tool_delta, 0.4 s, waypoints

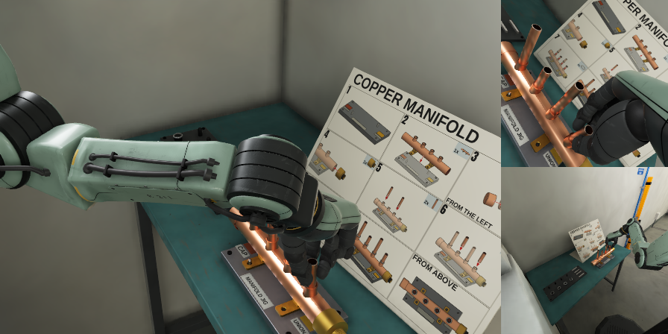R 83 528 560, 3 100 1, 61 -3 79, 5, tips 19 43 149, 30 68 149, 8 67 150, -13 52 67. Base. Camera 641, 0 54 84, 100 0 0

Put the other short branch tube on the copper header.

R500500501500500500499t500499500i500500500r500499500 B500500500
